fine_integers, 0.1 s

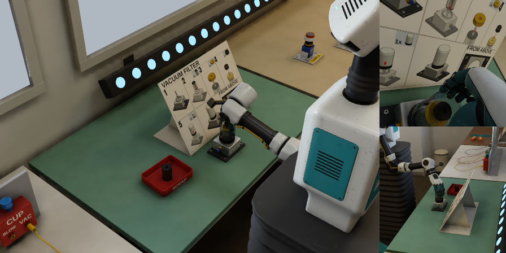R 509 -318 120, 0 0 -100, 77 -64 0, 68, tips 15 5 124, 21 88 126, 4 88 126, -12 88 121, -28 91 109. Base. Camera -227 793 1161, 50 -60 -62, -77 -64 0
50931,-31800,11968,-28440,-13260,-47,6780,1508,541,12444,2147,8819,12557,405,8821,12586,-1217,8827,12149,-2795,9052,10880,0,0,0

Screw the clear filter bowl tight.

50941,-31823,14696,-28445,-13272,-50,7993,1486,-76,12434,2143,9426,12541,412,9475,12576,-1215,9499,12205,-2778,9548,10628,-2,-3,-1
